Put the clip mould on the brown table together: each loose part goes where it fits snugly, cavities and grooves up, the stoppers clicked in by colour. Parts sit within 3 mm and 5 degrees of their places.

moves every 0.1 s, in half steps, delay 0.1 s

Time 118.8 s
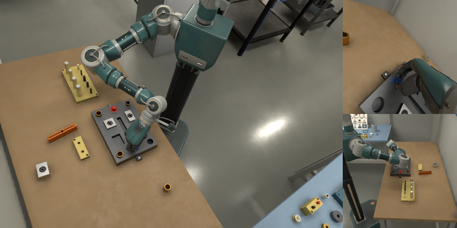C554 R511732360498600498437497423011t515532624i524559625m507559625r490543556l478542551e462683431

hold
R504500501502500501500
R504498501
R504494501
hold
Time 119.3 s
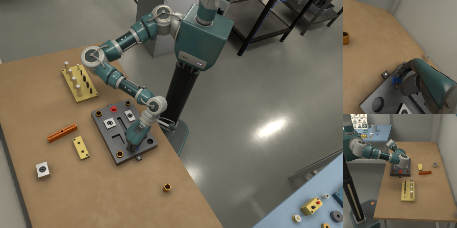C554 R511732360498600499436498423011t515533624i524559625m507560625r490543556l478542551e462683430

Rt500519494i499494498m499488494
Rt501521493i498493498m499487494
Rm499487493
Rt500516495i499494498m499490495
R504494501t500505498i500498499m500496498
R504490501t500499500i501500500m500501500
R502488501t500498500i500501500m500501500
R504484501t500498500i500502500m500501500
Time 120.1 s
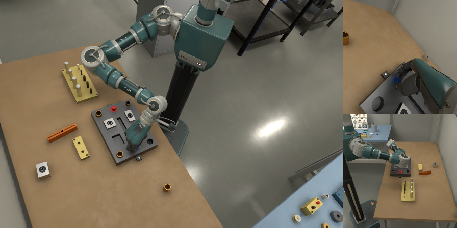C554 R512731360498600498437498423015t515531625i524561625m507562626r490543556l478542551e462683430

R504478501t500498500i500503500m500502500
R506470496500498500500
R519468479500496500500t500493500i500508500m500508500r500500503l500500503
R536474462502494501500t500489500i500512500m500511500r500499504l501498505
R554480443502494501500i499510500r500498507l500499503e544488442
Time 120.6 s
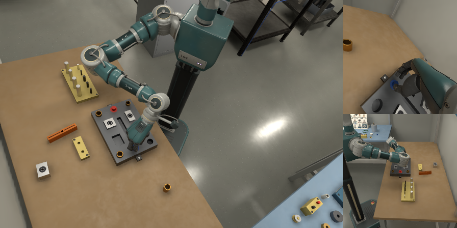C554 R514725358498600498438498421025t515527625i524566625m507567626r490543557l478542552e462681428

R566486429500492500500r500499504l501498505e555488435
R570492424501490498500r500500503e563492436
R570496424501490498500r500500502e568496440
R570498422498492499500r500500502l500500502e571494443
R572502423498492499500
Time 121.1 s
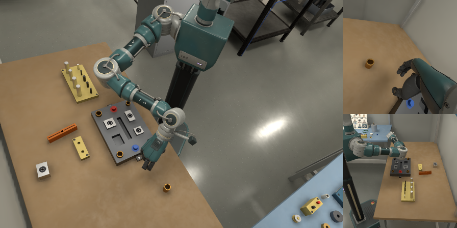C554 R533722336499600500445499417040t515519625i523574625m507574626r490541564l479539558e481678409

R569508426500490500500r500499501
R562514432500490500500r500499501
R550522446498492499500
R535530464r500499501
R518530481498498499500
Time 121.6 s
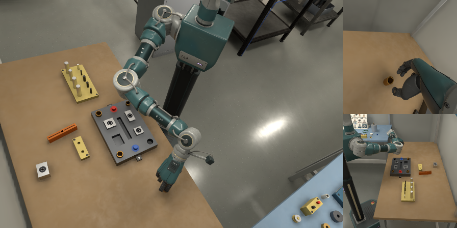C554 R546726321500600501451500413041t515519625i523574625m507574626r490541565l478539559e497678401

R506526496
R501514503
R501504503
hold
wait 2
R499508502
